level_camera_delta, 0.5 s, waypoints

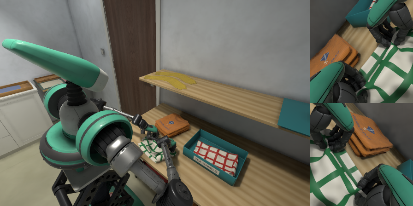R 72 771 660, 1 100 2, 44 -2 90, 0, tips 18 40 120, 21 54 123, 4 55 123, -13 54 122, -28 56 110. L -24 772 770, 1 100 0, -96 1 -28, 3, tips 16 -39 119, 21 -55 122, 4 -60 122, -12 -58 121, -28 -62 109. Base. Camera 786, -1 51 86, 100 1 0

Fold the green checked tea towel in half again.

R501507497499500501500t501518493i498481494m501489498r500493500l500493500 L498505501500500501497t501482494i499516497m500512499r500508500l500510500 B500500500
